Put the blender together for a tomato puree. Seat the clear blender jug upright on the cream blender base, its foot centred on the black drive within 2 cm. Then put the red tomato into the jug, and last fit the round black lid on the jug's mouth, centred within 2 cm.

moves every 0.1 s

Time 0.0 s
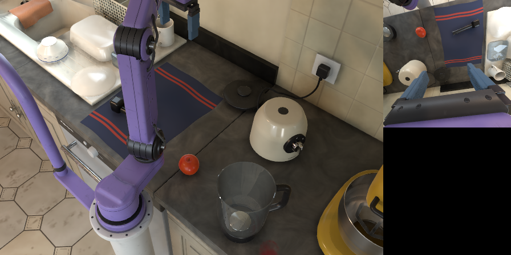C549 R486653464500600500427500568094e467616403

hold
R503502493500501499500
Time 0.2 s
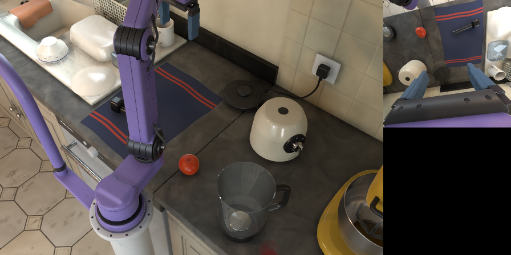C549 R486653464500600500427500569094e467616403

R507506483501502497490
R512510472502503496500
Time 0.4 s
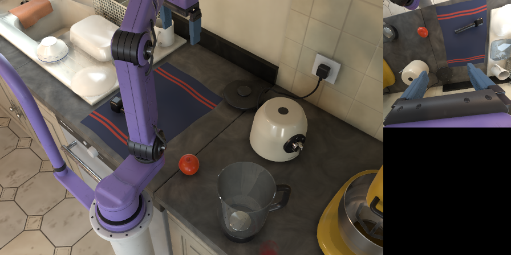C549 R488655459503600501429501570094e466616399

R516513463503504495500
R518515458503505494500
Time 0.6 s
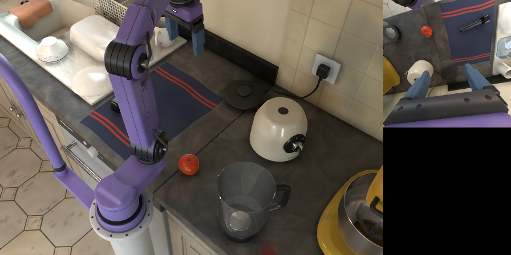C549 R492658450507600504431502572084e464616390

R519515455503505493487
R519515455503505493500
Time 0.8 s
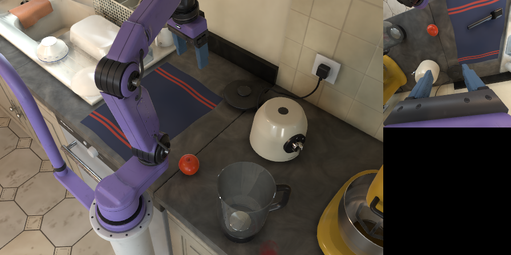C549 R496661440513599506434504575071e461618380

R519515455503505493500
R519515455503505493500
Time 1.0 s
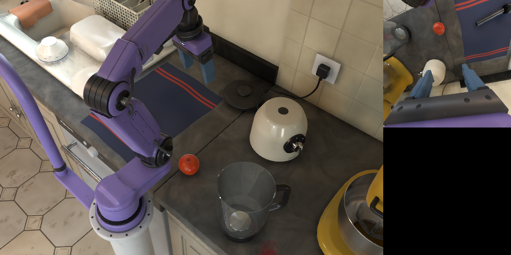C549 R500665430518598508437505578071e457621371

R519515455503505493486
R519515455502505493500
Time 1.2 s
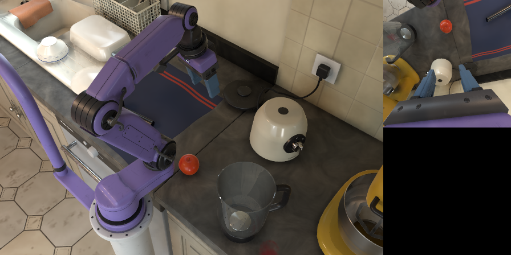C549 R504668420524597510440507580057e452624364

R519515455502506493500
R519514455503506493500
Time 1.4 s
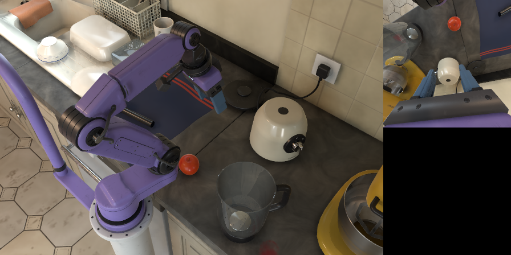C549 R509671410529595510445508583057e446628359

R519514455503505493485
R519515457503505494500
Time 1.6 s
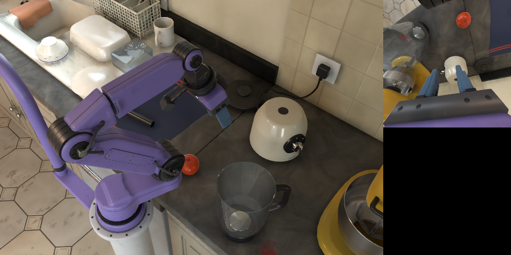C549 R513675400534593512448508585042e441632355

R518517459502505494500
R515519462502504495500
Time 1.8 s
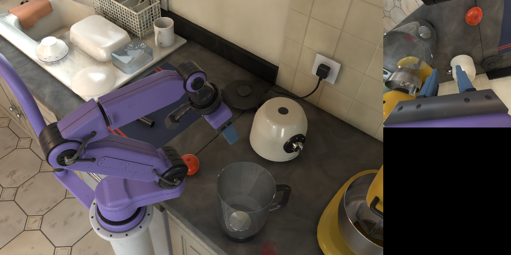C549 R516679392539591512451509587042e436635354

R513522467501502496500e488506495
R510523475500501498500
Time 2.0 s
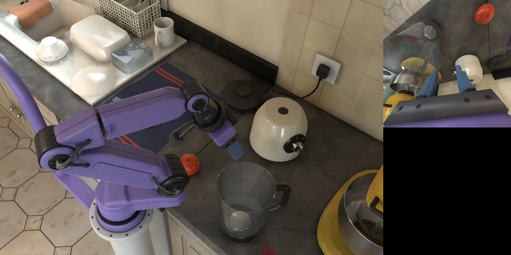C549 R519684385541590512453509588042e433636353

R506520484500501499500
R503513492
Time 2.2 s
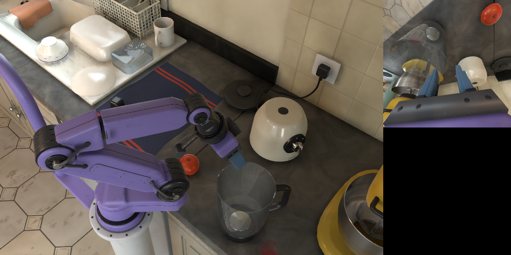C549 R520688382541590512453509588042e433636353

R501506497
hold
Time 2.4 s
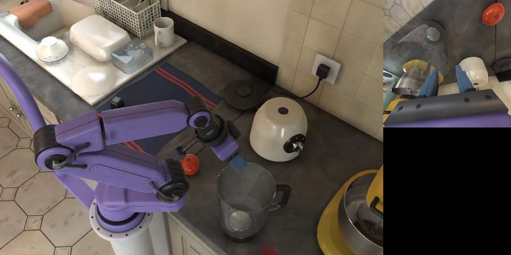C549 R520689382541590512453509588042e433636353

hold
hold
Re498500506
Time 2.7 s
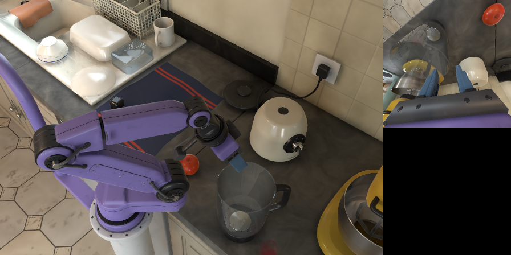C549 R520689382541590512453510588042e432636353

Re495501516
Re494501523
